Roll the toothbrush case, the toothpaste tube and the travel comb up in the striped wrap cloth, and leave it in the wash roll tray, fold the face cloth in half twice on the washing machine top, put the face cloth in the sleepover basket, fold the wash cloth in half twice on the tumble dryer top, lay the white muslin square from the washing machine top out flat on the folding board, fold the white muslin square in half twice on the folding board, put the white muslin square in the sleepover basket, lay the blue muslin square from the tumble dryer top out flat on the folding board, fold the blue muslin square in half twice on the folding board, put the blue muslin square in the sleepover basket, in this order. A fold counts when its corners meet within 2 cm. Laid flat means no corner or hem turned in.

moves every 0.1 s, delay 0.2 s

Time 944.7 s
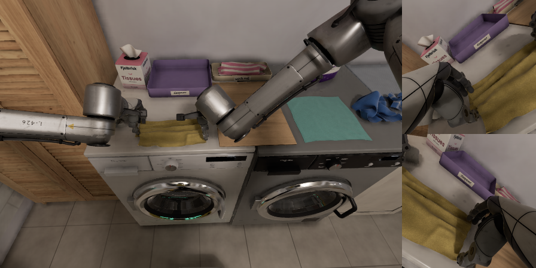C549 R502626367501600502492498600070t512509634i525595635m506595635r488592631e573520329 L446623366500600502500502400037t514476634i525423635m506422635r489421632e368550301 E500549

R504497497501497500500t502510500i500489500m500489500r500495500 L506503492501500500500t500498500
R504497497501496500500t500499500i500499500m500499500r500496500 L505503492t500493499i500504499m500502499
R503497497t500506500i500496500m500498500r500494500 L504502495t500501500i500499500m501500500
Rt500499500m500497500r500498500 Lt500497500i500502500m500501500
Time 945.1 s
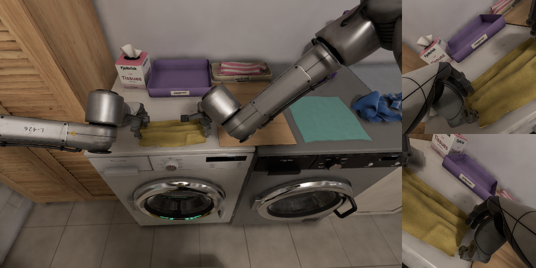C549 R503625366500600503487497599044t514521634i525582635m506581635r489584631e576520329 L448625363500600503500503400036t514475634i525424635m506423635r489422632e369553301 E500549

Rt500503500i500495500m500495500r500497500 L501499499t499503501i500498501m500500501
Rt500504500m500499500
R500500499t500500501i500499500m500499500e496498500 Li500499500
R497502498500502500500t500502500i500499500m500499500r500499500e492501502 L501502498
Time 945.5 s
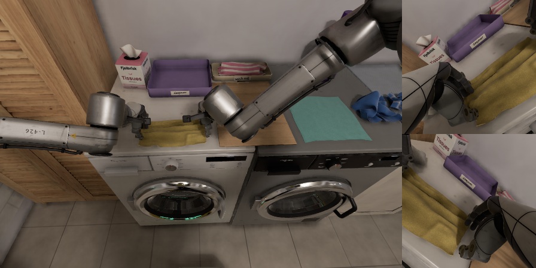C549 R504624366500600503485497599041t514522634i525579635m506578635r489579631e578519328 L449625363500600503500503400034t515474634i525424635m506424635r489422632e369553301 E500549

R495503497501503500500t500503500i500497500m500497500r500499500e490504503 L502504497
R493505496501504500500t500502500i500499500m500499500e489507504 L502506497
R494506496501504500500t500503500i500499500m500499500 L502506498
R496506497500504500500t500499500 L501506498
